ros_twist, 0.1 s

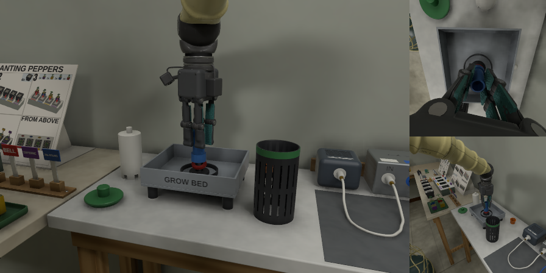R 835 75 920, -1 0 -100, 99 14 -1, 22. Camera 353 -342 1099, 74 62 -27, 64 -77 0

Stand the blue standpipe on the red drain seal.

twist: {linear: {x: 0.001, y: 0.000, z: -0.019}, angular: {x: 0.00, y: 0.00, z: 0.00}}
gripper: {position: 0.012}
